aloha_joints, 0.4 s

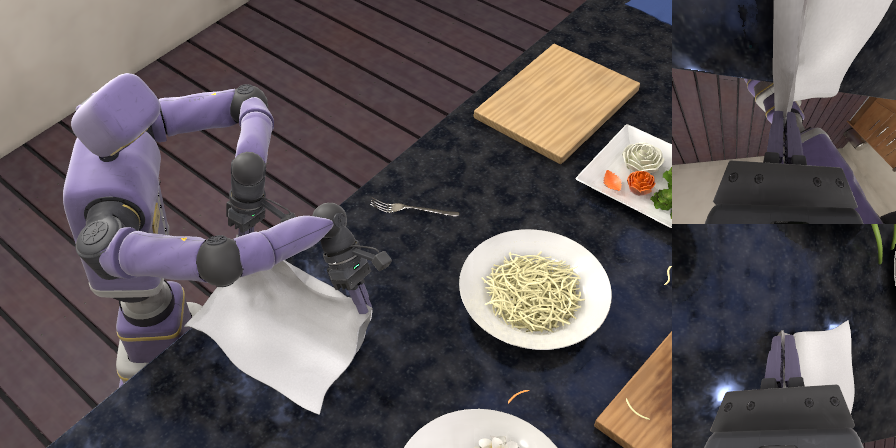R joints 111 27 -119 73 -104 83 79, 494 -225 118, 29 -50 -81, -58 -77 26, 2. L joints 92 17 -81 110 99 -86 56, 266 -52 115, -16 -21 -97, -58 -77 26, 2. Torso joints 396. Camera 503 -1168 1440, -3 66 -75, 100 -3 -6
[1.602, 0.289, -1.406, 1.915, 1.732, -1.508, 0.981, 0.03, 1.941, 0.478, -2.077, 1.281, -1.818, 1.450, 1.374, 0.03, 0.396]

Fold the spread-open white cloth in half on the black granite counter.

[1.520, 0.414, -1.541, 1.899, 1.559, -1.472, 0.827, 0.00, 1.732, 0.284, -2.045, 0.982, -1.853, 1.268, 1.415, 0.00, 0.395]
